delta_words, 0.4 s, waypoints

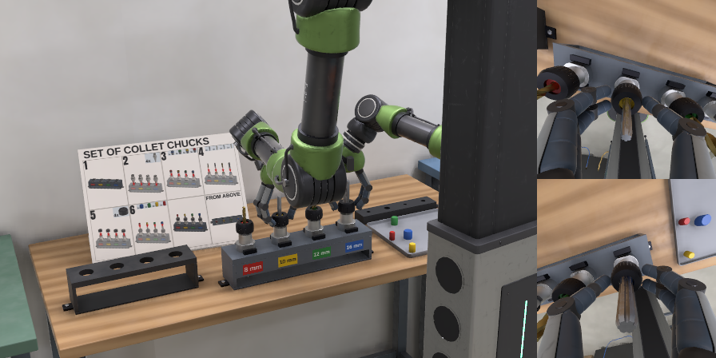R 169 721 1764, 1 100 1, 99 -1 17, 43, tips 0 -30 145, 12 29 146, -12 29 147. L 3 722 1696, 0 100 -1, 85 1 53, 42, tips 0 30 145, 12 -29 146, -12 -28 146. Base. Camera 1690, -1 35 94, 100 3 0

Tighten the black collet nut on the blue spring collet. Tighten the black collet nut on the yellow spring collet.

R right 0 tipnear 1 ccw 52 open 2t500499500i500501500m500501500 L left 1 ccw 52 open 2t500501500i500499500m500498500 B500500500
